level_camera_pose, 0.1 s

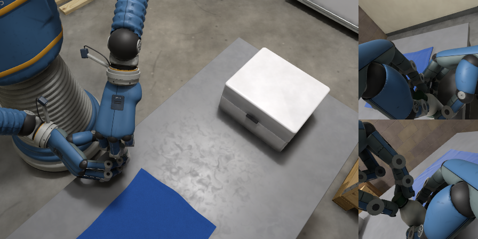R -160 914 408, 90 35 27, 29 0 -96, 45, tips 27 38 198, 37 109 199, 7 110 199, -22 105 193. L -155 838 412, 0 100 0, 11 0 99, 16, tips 30 -53 198, 43 -97 200, 10 -92 198, -18 -69 90. Camera 993, 4 86 51, 100 -5 0
R460729352590535527529500404045t500500500i500500500m500500500r500500500 L461710353500600500511500599016t500500500i500500500m500500500r500500500

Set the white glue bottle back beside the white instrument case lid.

R460729352589534529531500405032t499504499i500498500m500499500 L461709353500600500513500599001t487477492i497517494m500508496
